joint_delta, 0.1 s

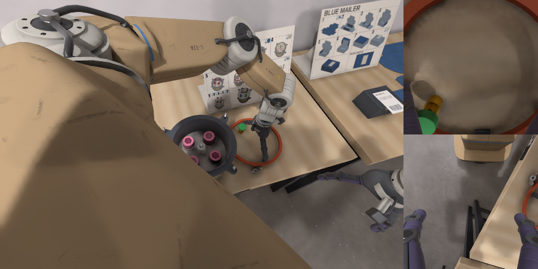R joints 92 5 -97 81 -84 2 76, 398 -94 208, 0 0 -100, 0 100 0, 126, tips 0 -74 146, 0 74 147. L joints 76 9 -127 55 -49 8 -146, 438 217 8, 1 0 -100, -34 -94 0, 126, tips 0 99 128, 0 -94 137. Torso joints 597. Base. Head 55 60. Camera 57 55 669, 28 41 -87, 82 -57 0

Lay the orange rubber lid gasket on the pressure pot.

L510508503514494500502500t500517483i500481476 B500500500
